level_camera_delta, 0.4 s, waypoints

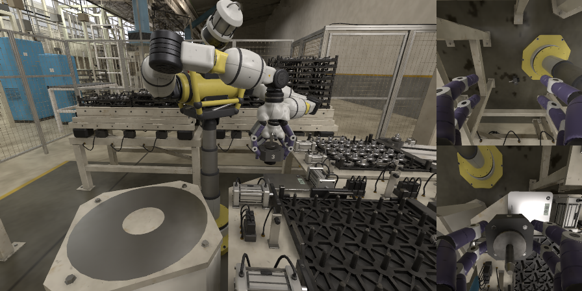R 262 366 950, 2 100 -1, 100 -2 -3, 105, tips 29 -65 234, 29 66 234, -29 66 234, -29 -64 234. L 369 551 1340, 2 98 17, -100 1 7, 158, tips 30 92 235, 29 -92 235, -29 -92 235, -29 91 234. Camera 1341, 0 34 94, 100 0 0

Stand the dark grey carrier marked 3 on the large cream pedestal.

R363494438501500502485t500524496i500460493m500460492r500541492 L500500500500500500501t500500500i500500500m500500500r500500500
